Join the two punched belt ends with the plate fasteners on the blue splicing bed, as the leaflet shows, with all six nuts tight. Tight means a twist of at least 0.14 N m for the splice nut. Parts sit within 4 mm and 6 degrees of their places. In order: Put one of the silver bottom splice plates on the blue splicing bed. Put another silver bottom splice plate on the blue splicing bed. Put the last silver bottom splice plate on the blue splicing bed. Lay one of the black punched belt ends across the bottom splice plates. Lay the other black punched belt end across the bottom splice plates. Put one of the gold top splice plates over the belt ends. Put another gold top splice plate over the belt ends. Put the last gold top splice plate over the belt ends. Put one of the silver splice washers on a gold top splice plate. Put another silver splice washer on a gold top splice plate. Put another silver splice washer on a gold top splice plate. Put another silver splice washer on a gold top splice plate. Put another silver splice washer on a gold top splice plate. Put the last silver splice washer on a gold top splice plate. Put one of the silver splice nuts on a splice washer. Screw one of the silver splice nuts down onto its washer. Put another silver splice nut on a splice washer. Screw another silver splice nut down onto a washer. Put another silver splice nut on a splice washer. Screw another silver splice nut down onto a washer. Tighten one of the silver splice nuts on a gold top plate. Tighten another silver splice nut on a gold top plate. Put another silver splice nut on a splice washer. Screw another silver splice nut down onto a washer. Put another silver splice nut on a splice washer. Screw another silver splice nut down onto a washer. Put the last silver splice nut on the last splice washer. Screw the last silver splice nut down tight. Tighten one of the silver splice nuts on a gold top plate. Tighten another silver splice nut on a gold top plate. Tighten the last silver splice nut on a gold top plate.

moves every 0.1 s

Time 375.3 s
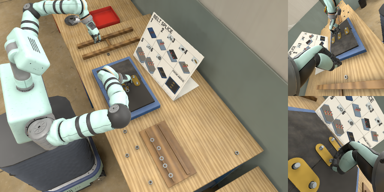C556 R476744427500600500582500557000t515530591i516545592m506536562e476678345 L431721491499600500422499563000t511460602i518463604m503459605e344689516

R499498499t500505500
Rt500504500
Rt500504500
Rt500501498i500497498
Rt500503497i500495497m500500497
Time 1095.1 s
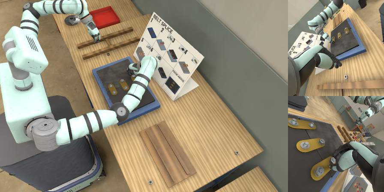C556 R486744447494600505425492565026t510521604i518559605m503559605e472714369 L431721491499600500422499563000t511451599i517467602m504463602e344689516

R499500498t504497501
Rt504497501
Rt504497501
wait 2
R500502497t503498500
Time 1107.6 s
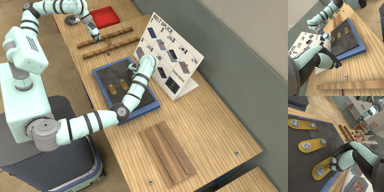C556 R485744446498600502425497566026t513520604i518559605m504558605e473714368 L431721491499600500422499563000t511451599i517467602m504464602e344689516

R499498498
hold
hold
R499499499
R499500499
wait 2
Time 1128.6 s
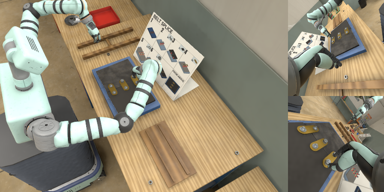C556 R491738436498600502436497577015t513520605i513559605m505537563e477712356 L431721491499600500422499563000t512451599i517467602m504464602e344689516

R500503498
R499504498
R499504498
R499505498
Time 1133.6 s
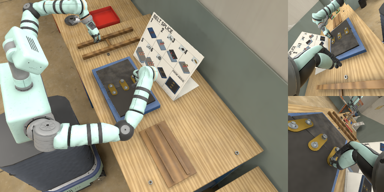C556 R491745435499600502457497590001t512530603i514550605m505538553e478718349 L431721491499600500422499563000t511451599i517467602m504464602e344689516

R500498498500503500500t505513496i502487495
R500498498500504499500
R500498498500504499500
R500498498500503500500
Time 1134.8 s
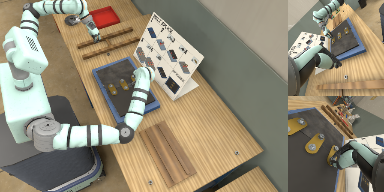C556 R491745435499600502471498596001t512531604i515550605m505538553e478718346 L431721491499600500422499563000t511451599i517467602m504464602e344689516

R500499498501503500500e501497498
R500499498500504500500e501497498
R500498498500504500500
R500498499500504500500
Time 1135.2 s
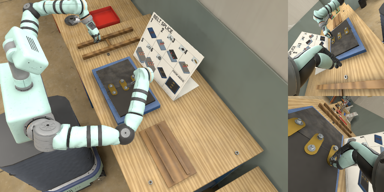C556 R491745435499600502476498597001t512531604i515550605m505538553e479717345 L431721491499600500422499563000t511451599i517467602m504464602e344689516

R500499499500504500500
R499499499500503500500t508513495
R499499499500503499500
R500499499500504500500
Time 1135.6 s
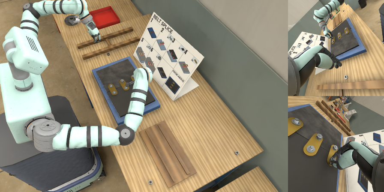C556 R491745435500600502480498598001t512530604i515550605m505538553e479717344 L431721491499600500422499563000t511451599i517467602m504464602e344689516

R500498498500504500500
R500498498500504500500t509514495i500487495
R500499499501504500500
R499499499501504500500
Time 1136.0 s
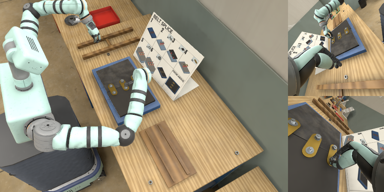C556 R491745435500600503486497599002t512530604i513550605m505538553e479717343 L431721491499600500422499563000t511451599i517467602m504464602e344689516

R499498498500503500500
R499499498500503500500t509514494i502488496
R500499499500504500500
hold
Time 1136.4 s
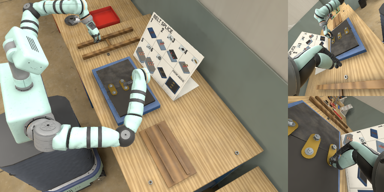C556 R491745435500600502491498600002t513530604i514550605m505538553e479717342 L431721491499600500422499563000t511451599i517467602m504464602e344689516

hold
hold
hold
hold
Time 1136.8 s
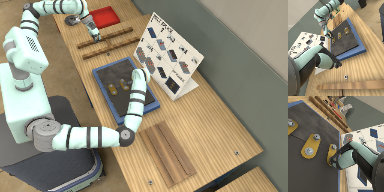C556 R492745435500600502491498600002t514530603i514550605m505538553e479717342 L431721491499600500422499563000t511451599i517467602m504464602e344689516

Rt504507498i500494498
Rt499500500i500500501
Rt500499500i500501500
Rt500499500i500502500
Rt501498500i500502499
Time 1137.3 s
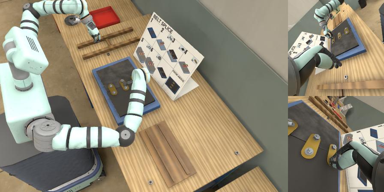C556 R491745435500600502491498600004t513528604i514551605m505538553e479717342 L431721491499600500422499563000t511451599i517467602m503463602e344689516

Rt501497500i500503500
Rt501494500i500505500m500499503
Rt500494500m500500505
Rt499494501i499504500m500500505
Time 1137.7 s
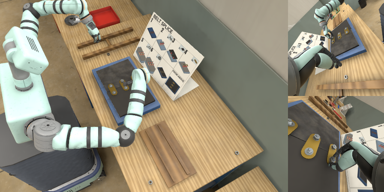C556 R491745435500600502491498600012t513522604i514557605m505537556e479717342 L431721491499600500422499563000t511451599i517467602m504463602e344689516

Rm500500505
Rm500500504
Rm500499504
Rm500500502
hold
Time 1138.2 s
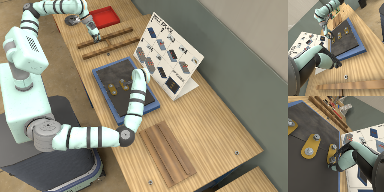C556 R491745435500600502491498600016t513519605i513559605m505537562e479717342 L431721491499600500422499563000t511451599i517467602m504463602e344689516

Rm500500501
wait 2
R498498498500494500500
R498497498500488500500
R499497499500485500500
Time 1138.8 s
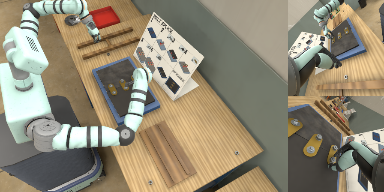C556 R491745435499600502479498598016t513519605i513559605m505537562e479717343 L431721491499600500422499563000t511451599i517467602m504463602e344689516

R499498499500485500500
R499499499500486500500
R500499499500487500500
R499499499500492500500
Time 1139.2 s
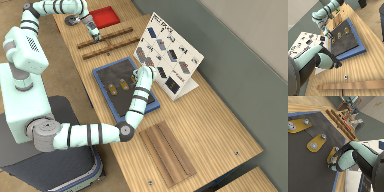C556 R491745435499600502461498592016t513519605i513559605m505537562e478717348 L431721491499600500422499563000t511451599i517467602m504463602e344689516

R499500498
hold
hold
hold
Rt500506500i500496500
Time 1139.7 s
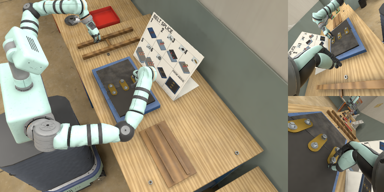C556 R491745435499600502459498591016t513520605i513558605m505537562e478717348 L431721491499600500422499563000t511451599i517467602m504463602e344689516

hold
Ri500496500
Rt500505500i500495500
Rt500505500
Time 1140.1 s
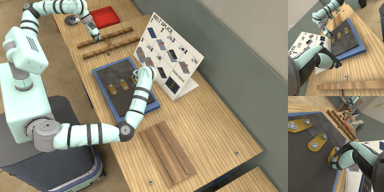C556 R491745435499600502459498591008t513525605i513554605m505537562e478717348 L431721491499600500422499563000t511451599i517467602m504463602e344689516

Rt500500499i501495500
Rt501505499i501496499
Rt501511497i502490497m500500498
Rt501516495i502485494m500500497
Rt501516494i502485494
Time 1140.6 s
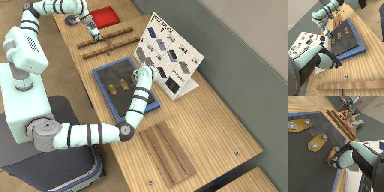C556 R491745435499600502459498591001t513530604i514550605m505537562e478717348 L431721491499600500422499563000t511450599i517467602m503463602e344689516

Ri502487495m500500497
Rt501513495m500500497
hold
R500499499500502500500m500500497
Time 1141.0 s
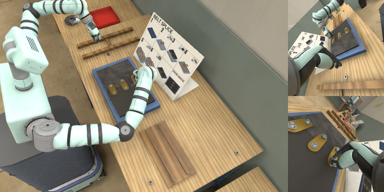C556 R491745435499600502460498591000t513531603i513549604m505537557e478717348 L431721491499600500422499563000t512451599i517467602m504463602e344689516

R499499499501505500500
R499499499501508499500
R500499499500509500500m500500498
R500499499500509500500
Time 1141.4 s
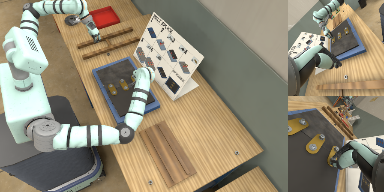C556 R491745435499600502471497596000t512531603i513549604m505537555e479717346 L431721491499600500422499563000t512451599i517467602m504463602e344689516

R500498499500509500500
R500498499500509500500t503513495m500501498
R500498499500509500500
R500498499500510500500
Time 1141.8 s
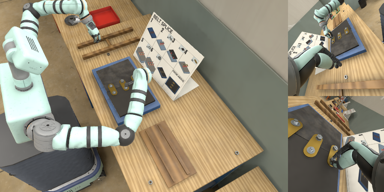C556 R491745435499600502484498599000t510530603i514549604m505538553e479717343 L431721491499600500422499563000t512451599i517467602m504463602e344689516

R500498499500510500500
R500498498500509500500t506514495
R500498498500509499500
R500498499500509499500
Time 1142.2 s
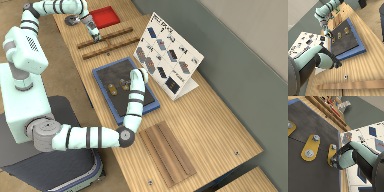C556 R491745435500600502497498600000t510531603i514549605m505538552e479716341 L431721491499600500422499563000t512451599i517467602m504463602e344689516

R500498499500509500500
R499498498500509500500
R499498499500510500500
R499498499500510500500
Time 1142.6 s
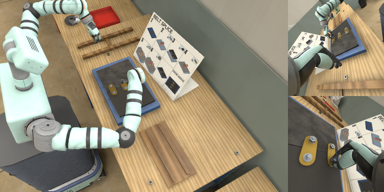C556 R491745435500600502513498599000t509531603i514549604m505538552e479715340 L431721491499600500422499563000t512451599i517467602m504463602e344689516

R499498498500509500500t509514495i502488495
R500498499500509500500
R500498499500509500500
R499498498501507500500
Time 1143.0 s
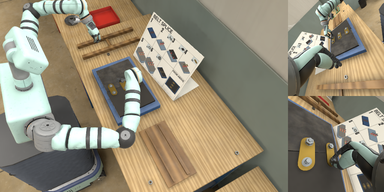C556 R491745435501600502525498597000t508531603i514548604m505538552e480714340 L431721491499600500422499563000t512451599i517467602m504463602e344689516

hold
Rt511514495
hold
hold
Rt513514495i501489496
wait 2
Rt506507498i500494498
Rt499500500i500499500
Rt500499500i500501500
R500499499t501498500i500502500
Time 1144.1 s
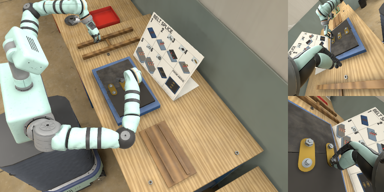C556 R491745435501600503527497596002t507529603i514550605m505538552e480714339 L431721491499600500422499563000t512451599i517467602m504463602e344689516

Rt502498500i500502500
Rt501497500i500503500
Rt503492500i499507500m500499504
Rt504491501m500498506
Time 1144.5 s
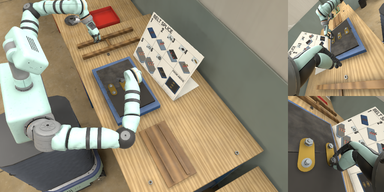C556 R491745435501600503527497596009t509524603i514555605m505537554e480714339 L431721491499600500422499563000t511451599i517467602m504463602e344689516

Rt505491501m500498506
Rt503496501m500500505
Rt501500500m500501504
Rm500501503
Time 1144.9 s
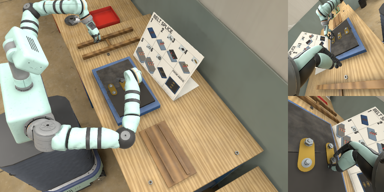C556 R491745435501600503527497596016t513519604i513558605m505537561e480714339 L431721491499600500422499563000t511451599i517467602m504463602e344689516

Ri499501500
Rm500500501
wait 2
R499491498
R499484497499500500500
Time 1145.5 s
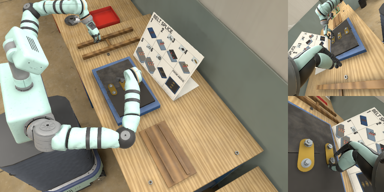C556 R491743435500600503527497596016t513520604i512559605m505537562e480713339 L431721491499600500422499563000t511451599i517467602m504463602e344689516

R500480491
R501480483
R503485471500499500500
R505492461
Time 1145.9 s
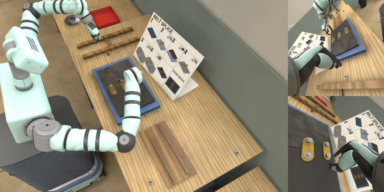C556 R492736426501600502526498596016t513520604i512559605m505537562e480709333 L431721491499600500422499563000t511451599i517467602m504463602e344689516

R507497455500499500500
R507498453500498500500
R504499452
R503500451499499501500
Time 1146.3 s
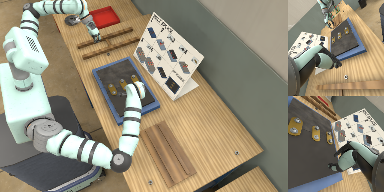C556 R495736406501600502525497597016t513520604i512559605m505537562e477708314 L431721490499600500422499563000t511451599i517467602m504463602e344689516

R504501451
R505501451499498501500
R505500452
R506500452499499500500
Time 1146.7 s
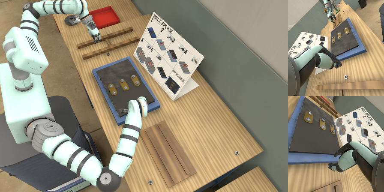C556 R497737384501600502523498597016t513520604i512559605m505537562e468704295 L431721490499600500422499563000t511451599i517467602m504463602e344689516

R506501452499499500500
R505501451
R505500451499499501500
R505499451499498501500
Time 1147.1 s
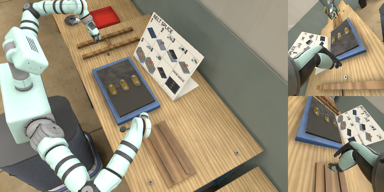C556 R500737366501600501521499598016t513520604i512559605m505537562e456696281 L431721490499600500422499563000t511451599i517467602m504463602e344689516

R506500452
R507501452499499500500
R507500451499499500500
R506499453499499500500
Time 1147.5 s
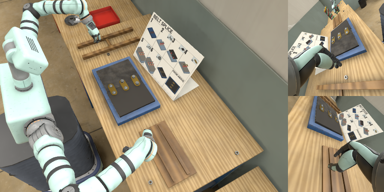C556 R503738345501600501519499598016t513520604i512559605m505537562e445683276 L431721490499600500422499563000t511451599i517467602m504463602e344689516

R504499460499499500500
R502499467
R501500470499499500500
R502499471
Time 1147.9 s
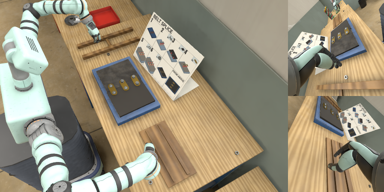C556 R505738329501600500518499598016t513520604i512559605m505537562e440675276 L431721490499600500422499563000t511451599i517467602m504463602e344689516

R502499471
R502499471499499501500
R503501468
R504503465499499500500
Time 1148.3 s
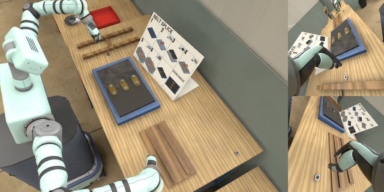C556 R507739314500600500517500599016t513520604i512559605m505537562e437679273 L431721490499600500422499563000t511451599i517467602m504463602e344689516

R503508466
R502518476499499500500
R501524487
R499524494
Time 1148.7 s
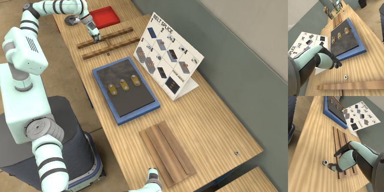C556 R508747304500600500516500599016t513520604i512559605m505537562e438684272 L431721490499600500422499563000t511451599i517467602m504463602e344689516

R498520498
R497514499
R497508499
R498503500
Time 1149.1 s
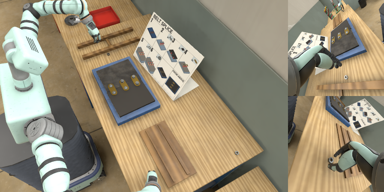C556 R508754304500600499516501599016t513520604i512559605m505537562e439685272 L431721490499600500422499563000t511451599i517467602m504463602e344689516

hold
hold
hold
R498498500
hold
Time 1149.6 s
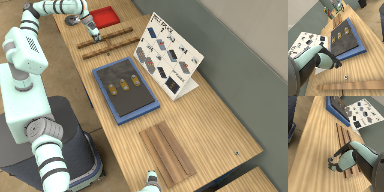C556 R508754304500600499516501599016t513520604i512559605m505537562e439685272 L431721490499600500422499563000t511451599i517467602m504463602e344689516

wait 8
R499498502
hold
hold
R498498500
